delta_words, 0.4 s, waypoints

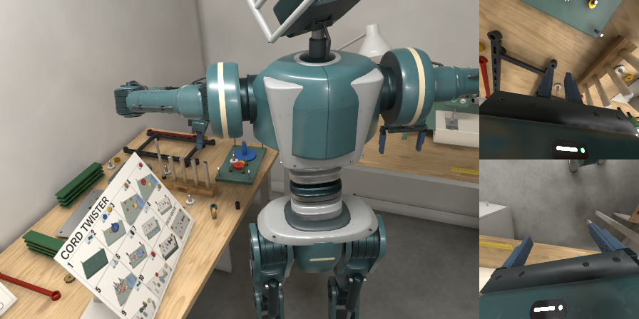R 475 720 1103, 0 100 0, -100 0 -2, 110. L -201 747 1259, -17 99 3, -12 1 -99, 22. Base. Camera 869, -4 55 83, 100 7 0

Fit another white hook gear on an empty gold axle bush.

R right 0 L left 132 down 7 near 4 ccw 8 B500500500
